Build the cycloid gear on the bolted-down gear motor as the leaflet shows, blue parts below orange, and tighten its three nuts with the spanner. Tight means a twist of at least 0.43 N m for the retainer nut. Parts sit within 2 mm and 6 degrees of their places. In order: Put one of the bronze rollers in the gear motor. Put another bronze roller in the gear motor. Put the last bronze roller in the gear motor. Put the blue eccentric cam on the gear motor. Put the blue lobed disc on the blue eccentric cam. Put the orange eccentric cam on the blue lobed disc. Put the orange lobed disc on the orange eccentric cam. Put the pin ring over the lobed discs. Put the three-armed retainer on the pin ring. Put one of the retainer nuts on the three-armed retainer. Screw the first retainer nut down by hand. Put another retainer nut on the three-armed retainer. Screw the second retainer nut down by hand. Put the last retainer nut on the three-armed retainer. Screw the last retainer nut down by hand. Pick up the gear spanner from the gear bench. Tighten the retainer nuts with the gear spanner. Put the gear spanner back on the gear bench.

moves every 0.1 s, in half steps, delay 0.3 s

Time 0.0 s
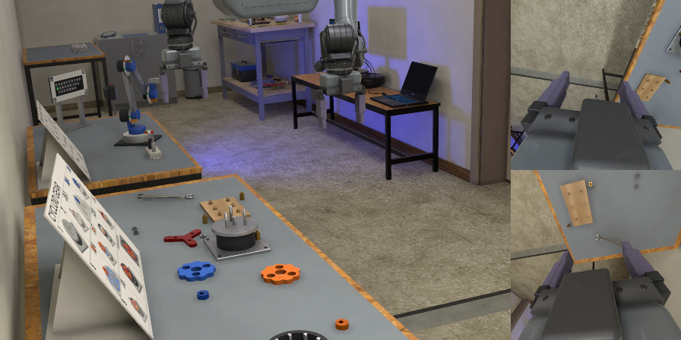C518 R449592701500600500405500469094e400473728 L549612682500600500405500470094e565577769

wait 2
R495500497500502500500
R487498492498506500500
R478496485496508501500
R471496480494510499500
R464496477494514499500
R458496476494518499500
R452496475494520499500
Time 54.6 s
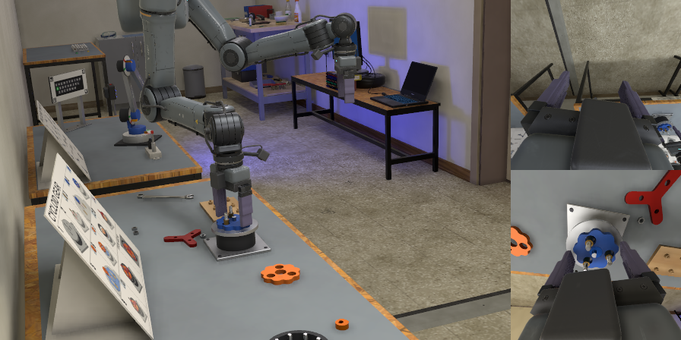C518 R478650629500600500438500579087e432594706 L562612764500600500506500400094e483577801

R525454434495474505460
R524460432495474505460
R522466442495478505460
R512480468497486505500
R503494492
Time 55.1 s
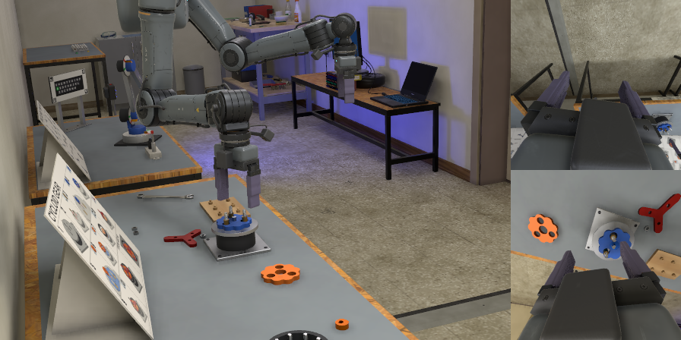C518 R483636616497600495426501567087e432594693 L562612764500600500506500400094e483577801

R498502500500500500460
R500502500500500500473
hold
hold
hold
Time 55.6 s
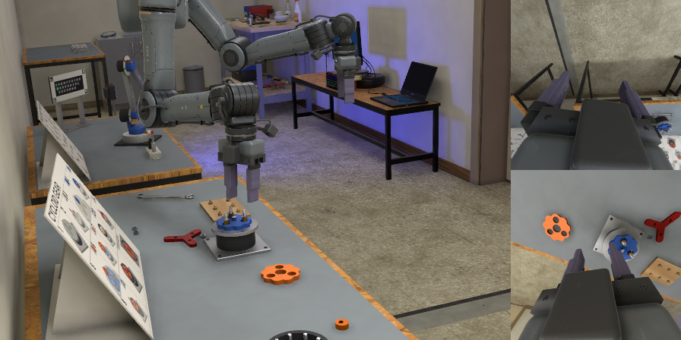C518 R485633610495600493420500561041e434594685 L562612764500600500506500400094e483577801

hold
R501498496498500498500
R508496487495498497500
R514494474495494495500
R522490456493492491500
R530486443488488488500
R534480430484486488500
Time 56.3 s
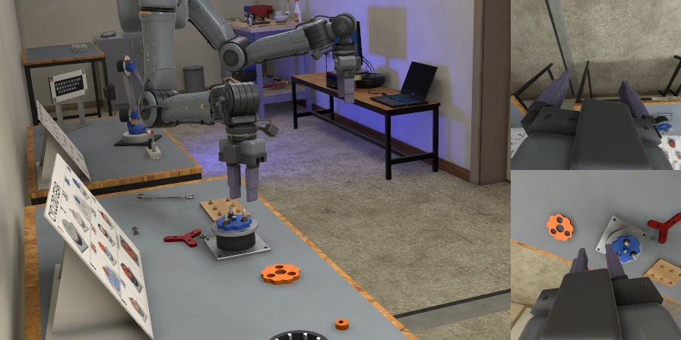C518 R486632608496600491420502559035e435594684 L562612764500600500506500400094e483577801

R536474416480484487500
R538468403476484485500
R538462398474482486500
R532456390470482486500e567480464
R527452383468484488500e575474463
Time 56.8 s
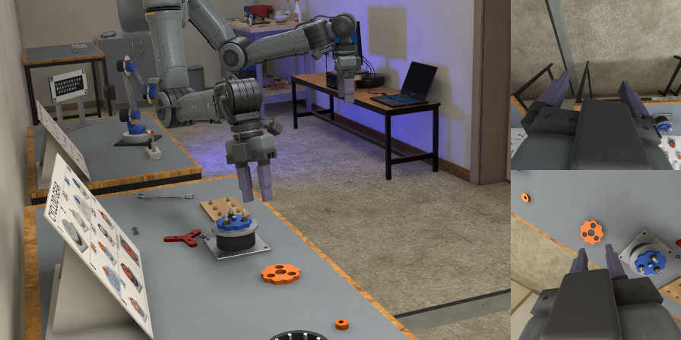C518 R495627589510597478414520547035e446593680 L562612764500600500506500400094e483577801

R521450382465484493500e577468460
R511450381463486497500e575462461
R502452387465490499500e575456459
R494456392466492503500e573448459
R488464401469494509500e571440459
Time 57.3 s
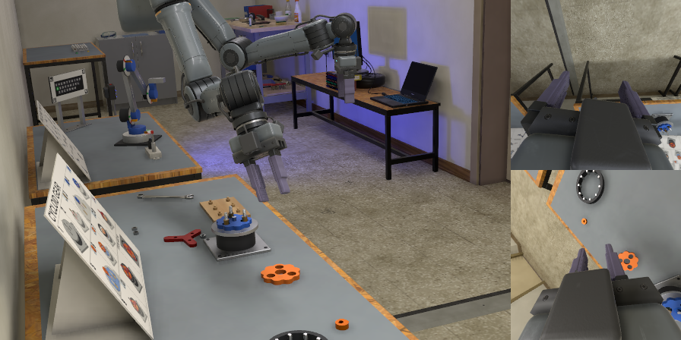C518 R503615557525585454411539523035e465587669 L562612764500600500506500400094e483577801

R485474413471498512500e567434458
R485484425476498516500e559430461
R487494439482498517500e553426460
R495502452488498518500e545424459
R505508467493498521500e539422460
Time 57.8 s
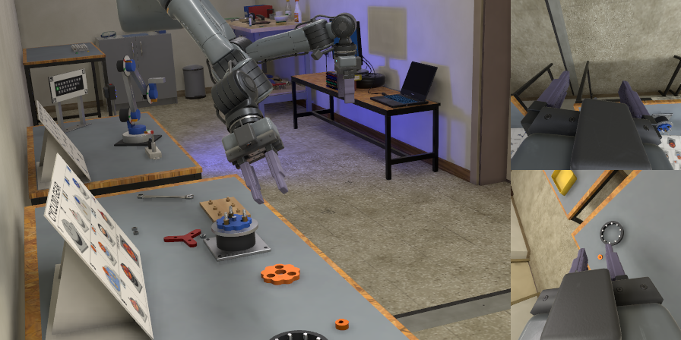C518 R500605530524570433408538506035e485571657 L562612764500600500506500400094e483577801

R515510480499496522500e531422463
R527512490503492522500e521424463
R536510497507490519500e513426466
R545506504509488517500e507430467
R552500509509484517500e504436469
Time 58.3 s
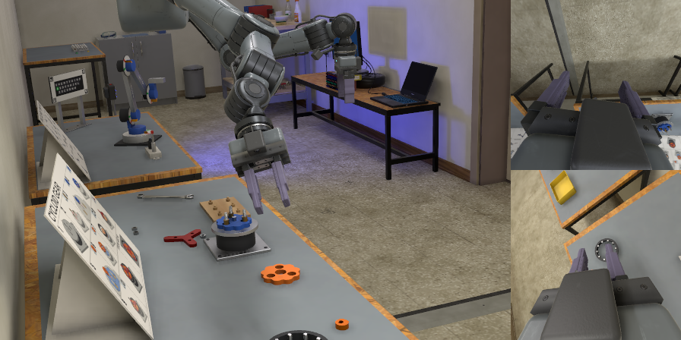C518 R501606519514569429402520500035e497550646 L562612764500600500506500400094e483577801

R554492512510482515500e498442472
R556486512510482511500e494448475
R554482512509482509500e491454477
R548480513509482509500e489460479
R542480510507482507500e488466486
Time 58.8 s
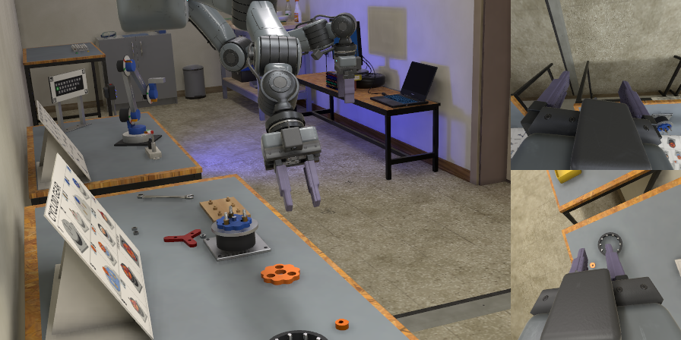C518 R515606521513576437401506487035e498532637 L562612764500600500506500400094e483577801

R538480509505484505500e490474489
R529482508505488503500e491478491
R523484507504492501500e493484491
R512490502502494500500e495490495
R506496501500496500500
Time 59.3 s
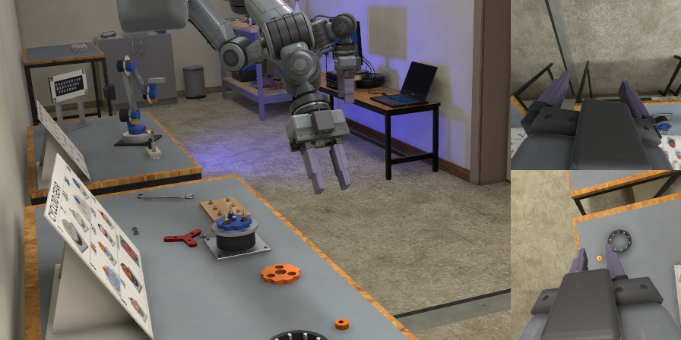C518 R527601524517581444404500471035e496521632 L562612764500600500506500400094e483577801

hold
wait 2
R500502500 L500502500
R502510500e500510500 L500510500e500508500
R500518500e500520500 L500520500e500518500
R498528500e500528500 L498528500e500530500
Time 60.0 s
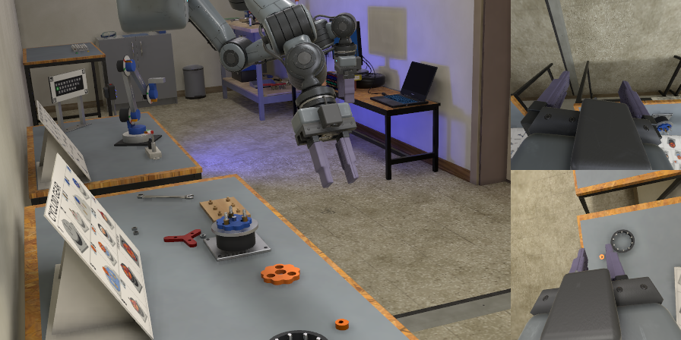C518 R530599525519582446405500467035e495519631 L562612764500600500506500400094e483577801

R500536500e500536500 L500536500e500538500
R500544500e498544498 L500544500e500542500
R500552500e495550497 L500550500e498542500
R500550500e496548499 L500550500e498542500
R500542500e500542500 L500544500e498542500
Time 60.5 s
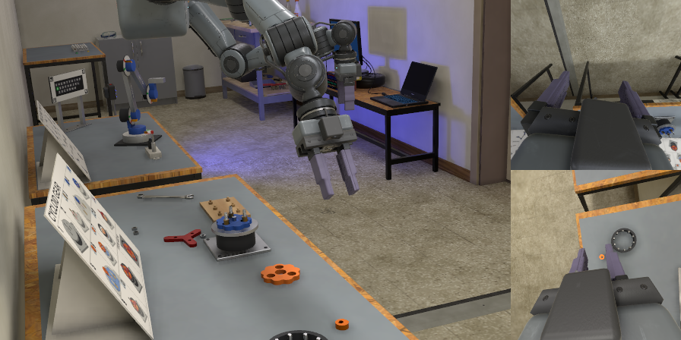C518 R530605525519582446405500467035e495525631 L562618764500600500506500400094e483583801

R500538500e500538500 L500538500e500540500
R500540500e500540500 L500540500e500540500
R500540500e500540500 L500538500e500540500
R500540500e500540500 L500540500e500540500
R500538500e500538500 L500538500e500540500
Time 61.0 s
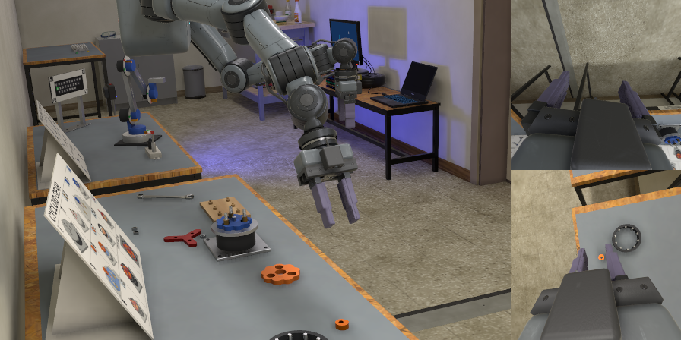C518 R530618525519582446405500467035e494538631 L562631764500600500506500400094e482595800

R500540500e500540500 L500540500e500540500
R500538500e500540500 L500538500e500540500
R500540500e500540500 L500540500e500540500
R502540500e500540500 L500540500e500540500
R500538500e500538500 L500538500e500540500
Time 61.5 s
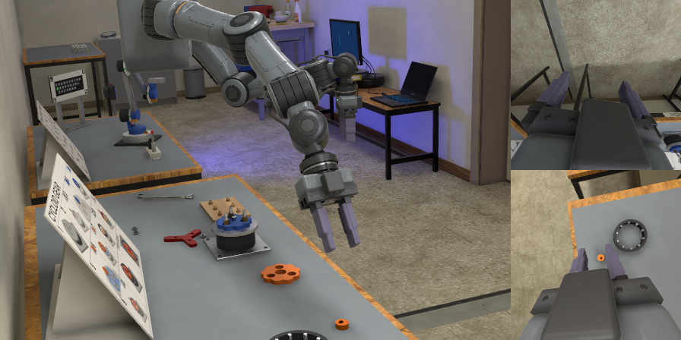C518 R530630525519582446405500467035e494549631 L562642764500600500506500400094e482606800

R500538500e500538500 L500538500e500540500
R500540500e500540500 L500542500e500540500
R500540500e500540500 L500540500e500540500
R500540500e500540500 L500538500e500540500
R500540500e500540500 L500538500e500540500
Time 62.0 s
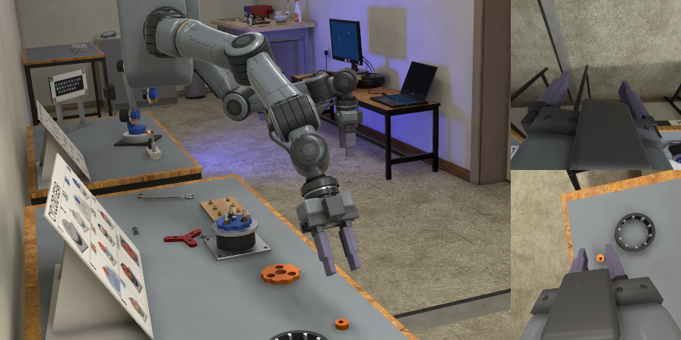C518 R530641525519582446405500467035e494560631 L562653764500600500506500400094e482617800

R500540500e500540500 L500540500e500540500
R500538500e500538500 L500540500e500540500
R500532500e502534502 L500534500e502538500
R500524500e504528501 L500522500e504534501
R500514500e502516502 L502512500e502520502
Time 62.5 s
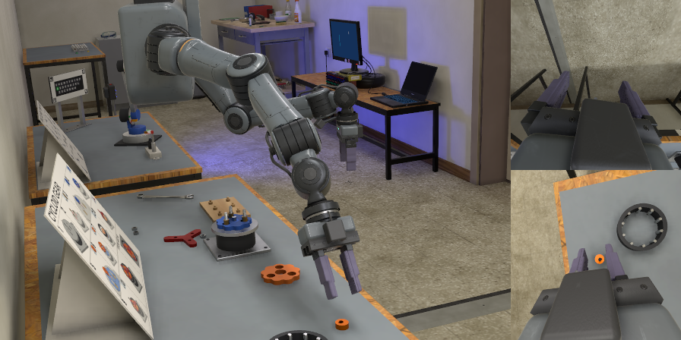C518 R530652525519582446405500467035e494571631 L562664764500600500506500400094e482629800

hold
hold
hold
hold
hold
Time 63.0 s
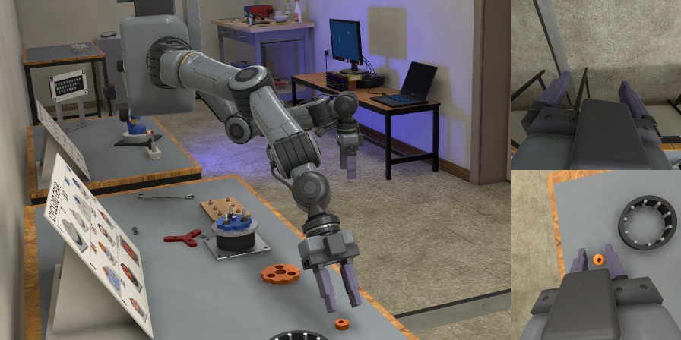C518 R530657525519582446405500467035e495577631 L563670764500600500506500400094e483635801

R499518506500502500500 L500502500
R496534511
R497540508
R498536502
R498520498
R500508500
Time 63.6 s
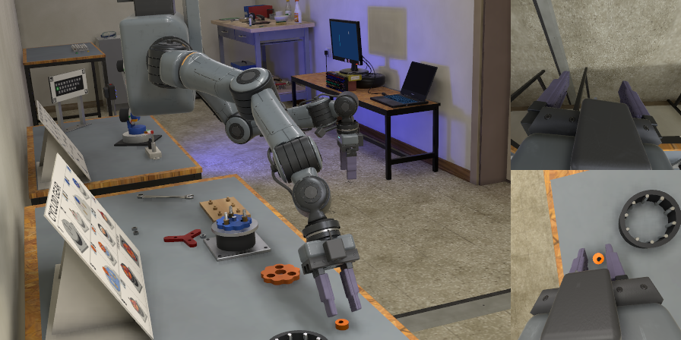C518 R529661526518582446405500468035e496579632 L563670764500600500506500400094e483635800

hold
hold
R500500500500500500464
hold
hold
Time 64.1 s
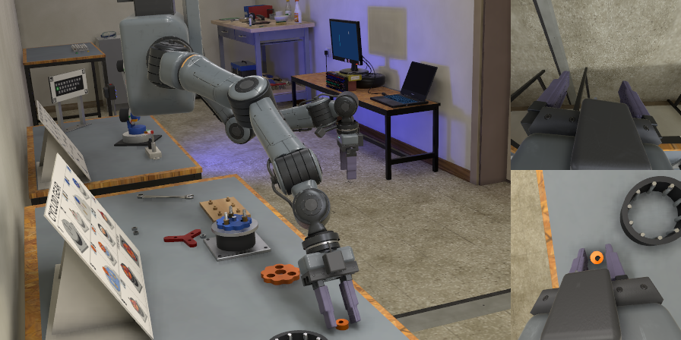C518 R529666526518582446405500468035e494583631 L563670764500600500506500400094e483635800

hold
hold
hold
hold
hold
R495484505
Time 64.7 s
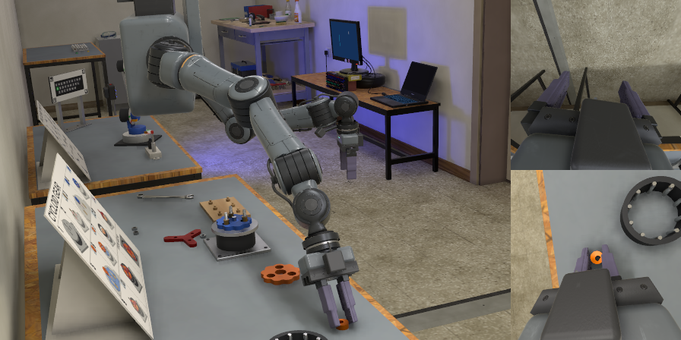C518 R529666526518582445405500468023e494583631 L562670764500600500506500400094e483635801

R488470512
R470476531
R448490548e556462550
R436496560e552470555
R431500565e544480552
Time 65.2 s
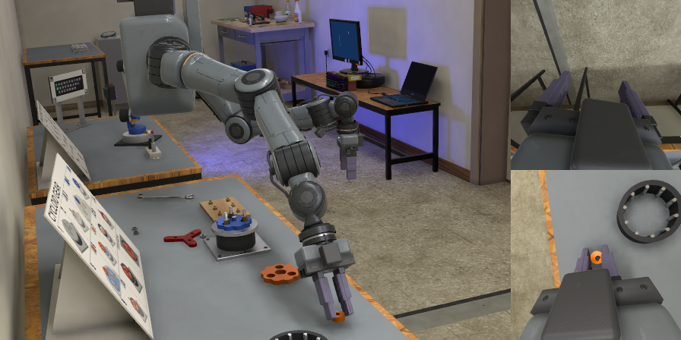C518 R527662528519582446405500468022e498579634 L563670764500600500506500400094e483635801

R431502567
R431502565
R429502565
R430502563e518490528
R438508558e513496520
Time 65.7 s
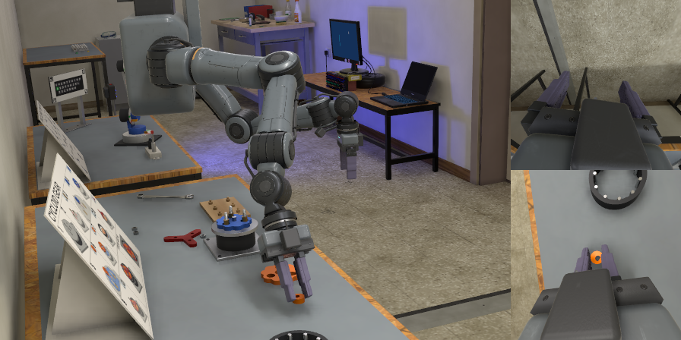C518 R509661545519582445405500468022e511572648 L563670764500600500506500400094e483635800

R448514548e508502513
R468522529
R488528512500500500514
R496522503
hold
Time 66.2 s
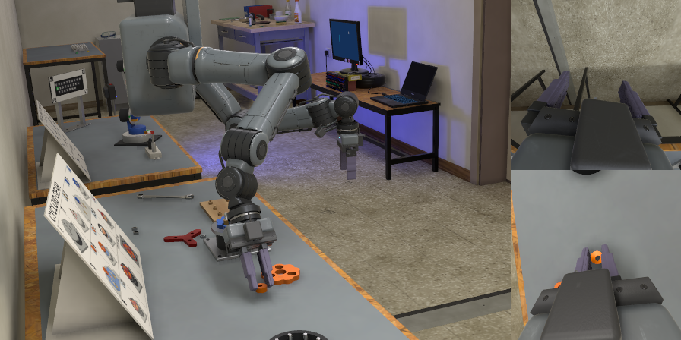C518 R493663561518582445405500468022e516571656 L562670764500600500506500400094e483636800

hold
hold
hold
R500480498506502501500
R499462496514504502500
R501468496531512504500
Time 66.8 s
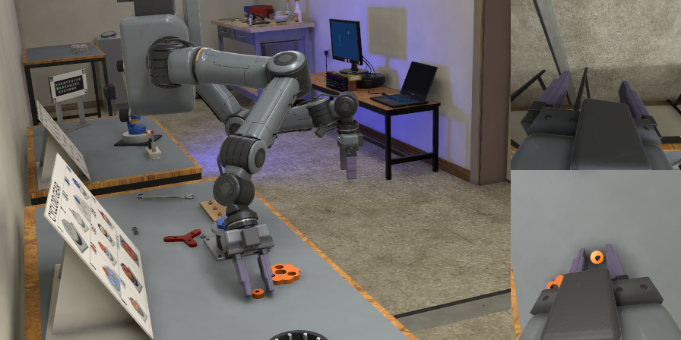C518 R492666562518582445405500468036e516573656 L563670764500600500506500400094e483635801

R500482500550518507500e460462435
R498486502558522510500e444462421
R496488501556522512500e429470413
R496496501546518511500
R498504502534514509500
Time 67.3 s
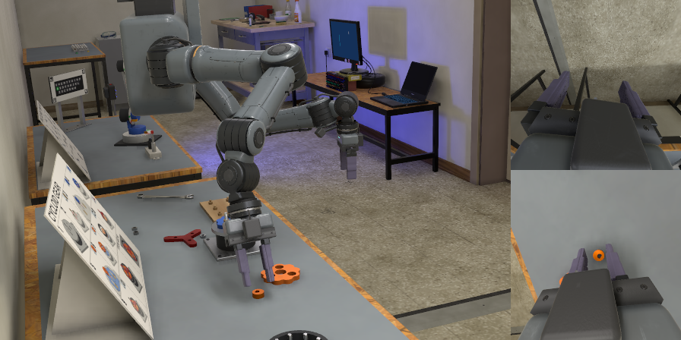C518 R492660561512593465403504477036e511567648 L563670764500600500506500400094e483635800

R500506502519508505500
R500502500
hold
hold
R500518500500498500500
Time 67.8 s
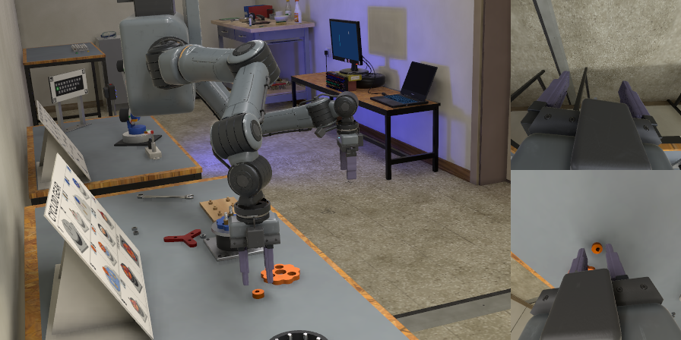C518 R491659562500600500400500493036e495563630 L562670764500600500506500400094e483636800

R500534498498496500500
R500538500
R500532500
R498520498
R500508500
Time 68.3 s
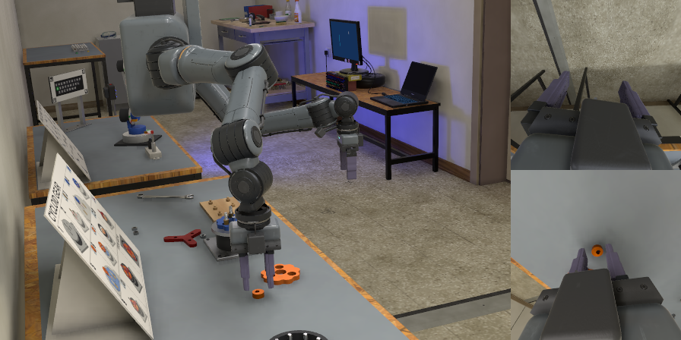C518 R491663561500600500400500492036e494566630 L562670764500600500506500400094e483636801

hold
hold
R500500500500500500464
hold
hold
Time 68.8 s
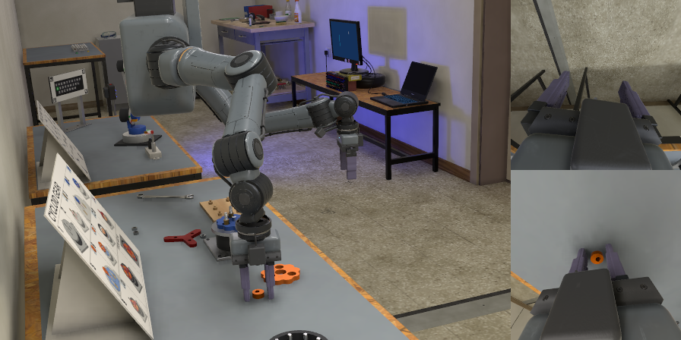C518 R491668561500600500400500492036e494569629 L562670764500600500506500400094e483636801

hold
hold
hold
hold
hold
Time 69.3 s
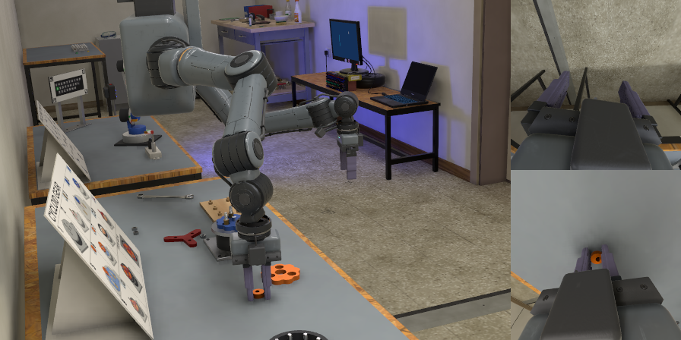C518 R491668561500600500400500492022e494569629 L562670764500600500506500400094e483636800

R500476500
R500448500
R502424500
R499410506500502500500e508436513
R492412529500508500500e520424529
R486426557502518500500e534422552
R482456585502530502500e542432565
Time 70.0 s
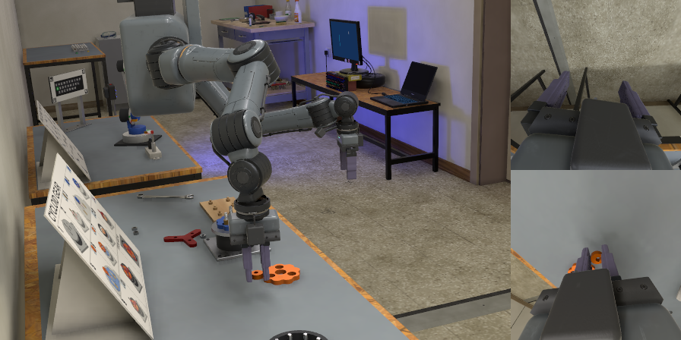C518 R491655562500600499400500492022e496563631 L563670764500600500506500400094e483636801

R479484604502538502500e547452574
R477498608500540502500e547470576
R475500609500540502500
R475500609502540500500
R475500609502540500500
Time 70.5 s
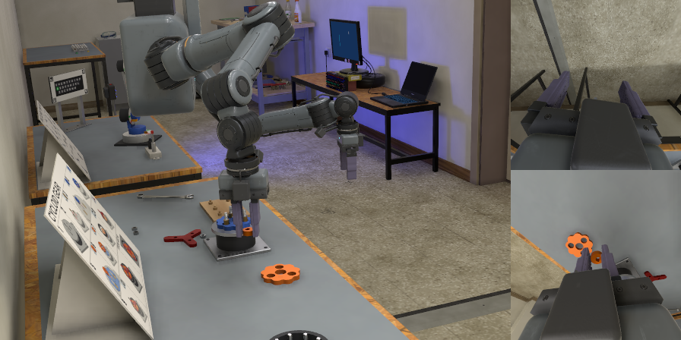C518 R487641582500600499401501517022e505544646 L563670764500600500506500400094e483636801

R475500609502540502500
R477502608502538502500
R480510598502536502500e515488559
R482520582500530502500e511494545
R487530550500518500500e511512519
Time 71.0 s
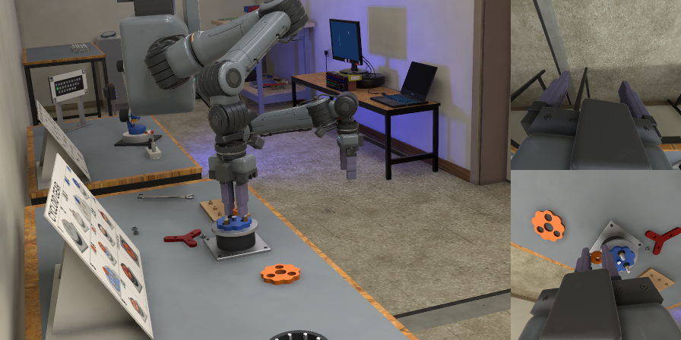C518 R480641612500600499415501552022e515539666 L562670764500600500506500400094e483635800

R495538521e507524495
R499526504
hold
hold
R500502500500498502500
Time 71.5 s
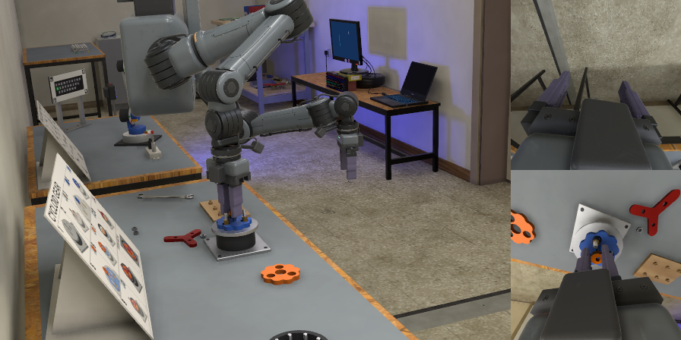C518 R477648627500600500426500567022e518540675 L562670764500600500506500400094e483635801

R500506498500496502500
R500508498
R500510500
hold
R500502500
hold
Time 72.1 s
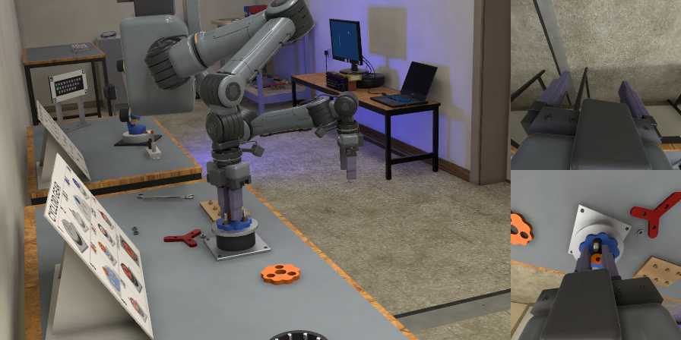C518 R477649627499600500424500566022e519541674 L563670764500600500506500400094e483636801

hold
R500504500
R500508500500500500510
R500508500500500500507
hold
R500500500
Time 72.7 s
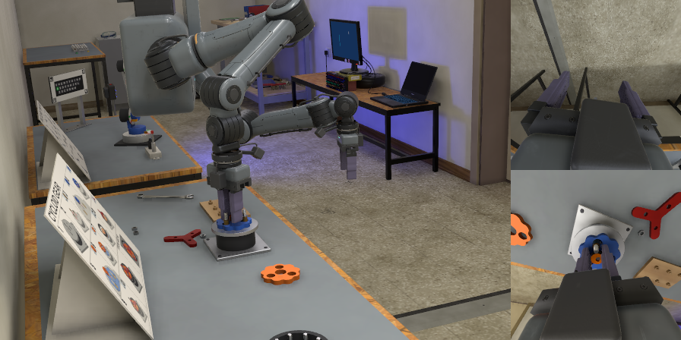C518 R477651627499600500424500566022e519542674 L562670764500600500506500400094e483636801

hold
hold
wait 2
R502472498
R507446491
R523444464500502500500
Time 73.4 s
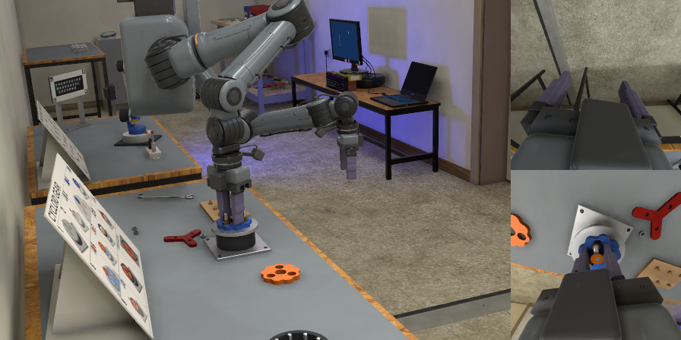C518 R477651627499600500424500566029e519543674 L562670764500600500506500400094e483636801

R539456436500504500540
R551476418500504500540
R556492411500504500540e483496452
R557500409500506500540
R559502408500506498540
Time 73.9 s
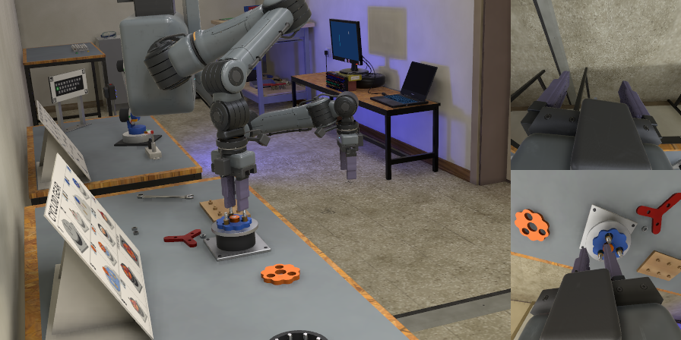C518 R482640619500600500425500567029e517536675 L562670764500600500506500400094e483636801

R558514411500506498531
R553530418500506498500
R538558442
R519580467
R508578487e496544472
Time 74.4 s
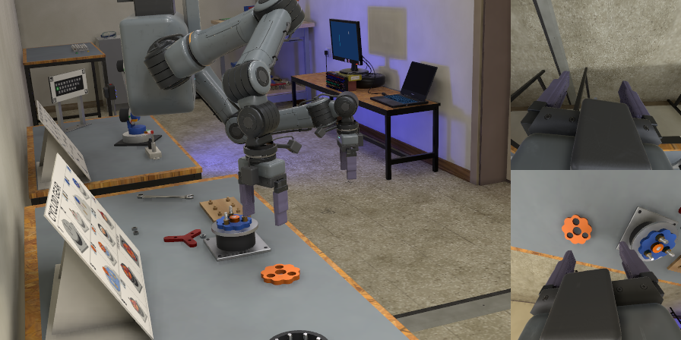C518 R498641594499600501429499570091e512538659 L563670764500600500506500400094e483635801

R502562498
R500534500
hold
hold
hold
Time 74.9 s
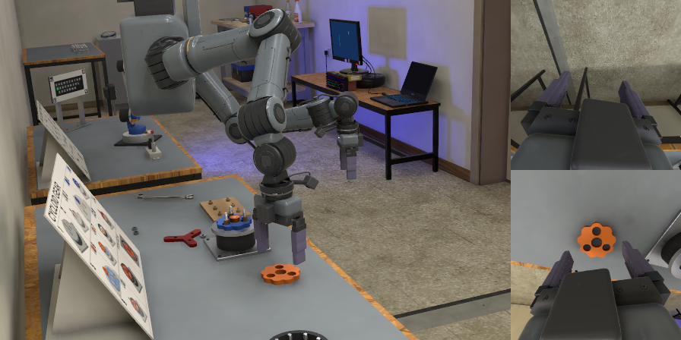C518 R504658585500600501430499571093e509550648 L562670764500600500506500400094e483635801

R496518501
R494534501498502500500
R496538503
R498532502
R500520500
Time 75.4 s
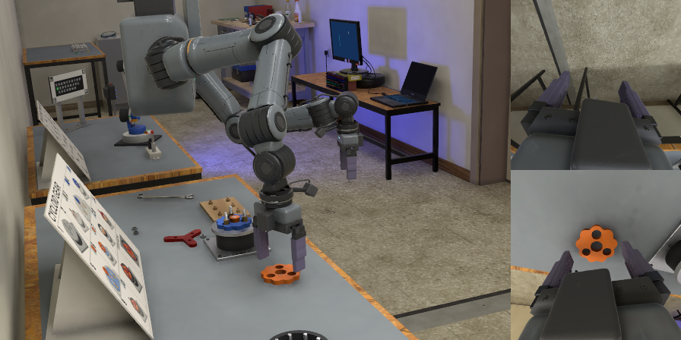C518 R503662585500600500430500572093e509552648 L563670764500600500506500400094e483635801

R500508500
hold
R500500500500500500460
R500500500500500500460
R500500500500500500460
hold
R500500500500500500460
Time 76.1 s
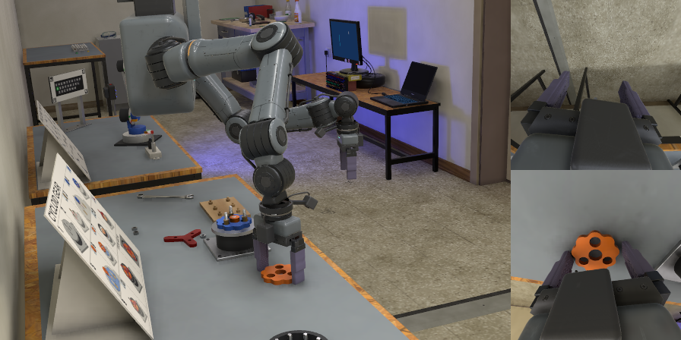C518 R503668585500600499431500572093e510556647 L563670764500600500506500400094e483635801

R500500500500500500490
R500500500500500500490
R500500500500500500490
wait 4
R500476500
R500450500
R502426500
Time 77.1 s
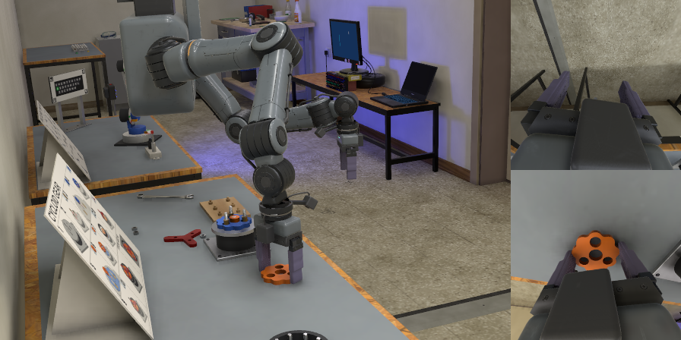C518 R503668585500600499431500572081e510556647 L562670764500600500506500400094e483635801

R498410502e497440521
R490406518502498502500e498436531
R479414537502496502500e507442546
R465444564500490500500e517460558
R454474584500486500500
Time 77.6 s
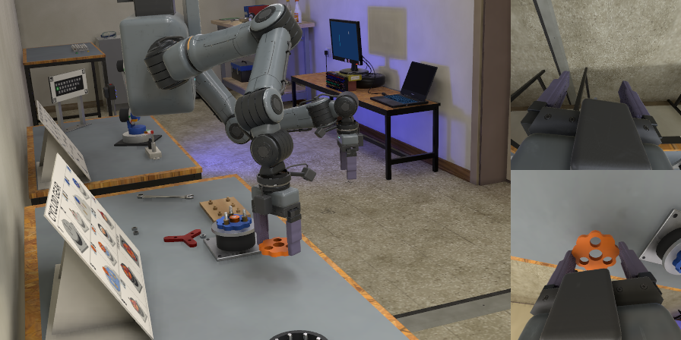C518 R502650586500600499430501572081e510546651 L563670764500600500506500400094e483635801

R447492593500484502500
R445500593500484502500
R447502595502486502500
R449504592502486502500e513496551
R452516584500486502500
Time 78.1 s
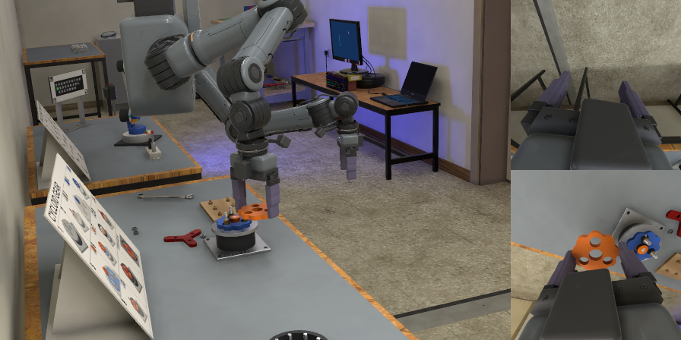C518 R491639606500600499423501563081e515537667 L562670764500600500506500400094e483636801

R459530569500488500500
R476540540
R492540513
R498524502
hold
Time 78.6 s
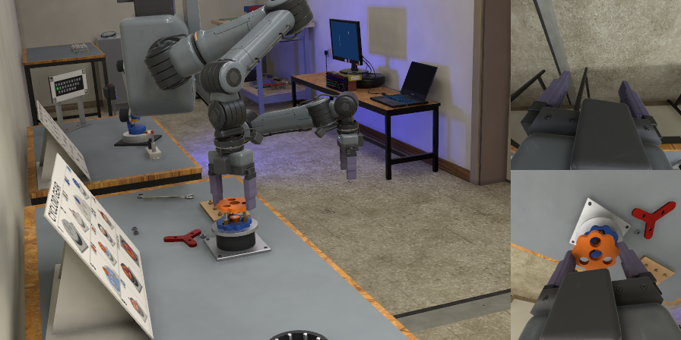C518 R479644628500600499416501554081e519538679 L562670764500600500506500400094e483636801

hold
R500502498492500499500
R502504498485500496500
R500506500489500496500
R500506500496500499500
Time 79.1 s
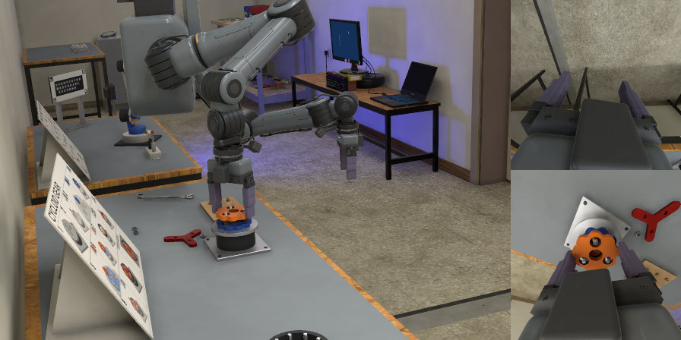C518 R478648629500600498416501554081e520542678 L562670764500600500506500400094e483636801

R501504494
R503502492
R501502496
R501502496
R502504498504500501500
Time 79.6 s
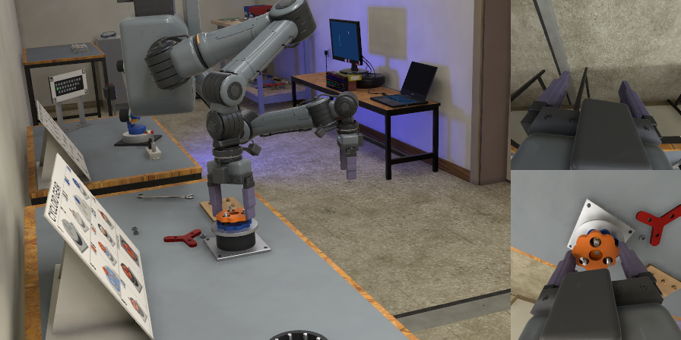C518 R479649628502600492416506553081e521544681 L562670764500600500506500400094e483636801

R500504500508500503500
R500502500506500501500
hold
hold
R500506500504500501500
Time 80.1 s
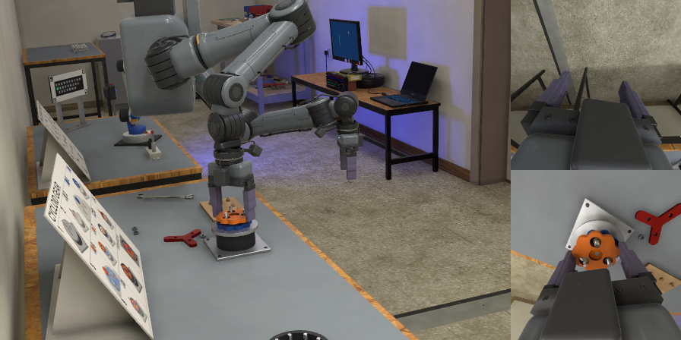C518 R479650628501600496416503554081e521544679 L562670764500600500506500400094e483636801

R500510502507500503510
R500506502504500501506
hold
R500500500
hold
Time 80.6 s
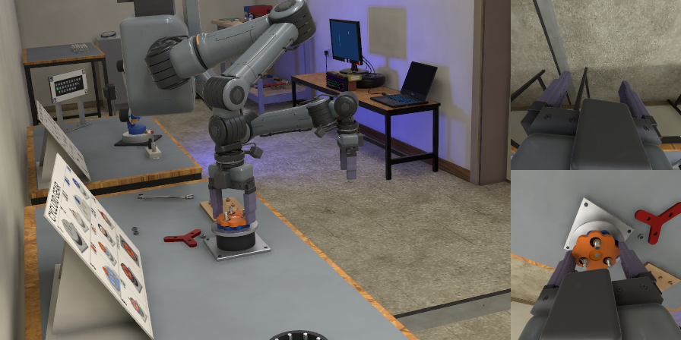C518 R479651628499600499416500554081e521545677 L562670764500600500506500400094e483636801

hold
hold
hold
R500474498
R503448492500498500500
R513442468495490497500
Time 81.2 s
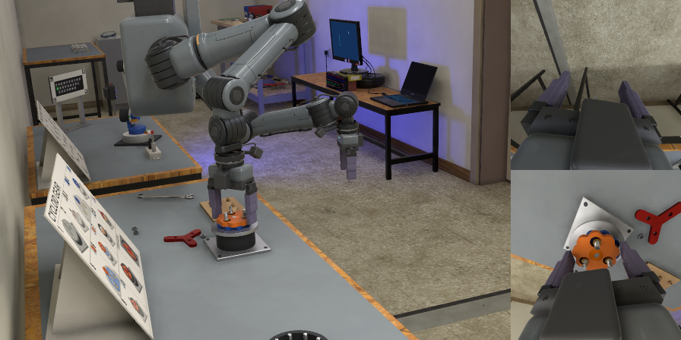C518 R479651628500600500416500554087e521545677 L562670764500600500506500400094e483636801

R520452441491484495500e486468488
R528472415487476492500
R534492398482472490460
R535500394481470493460
R537500394479470493460
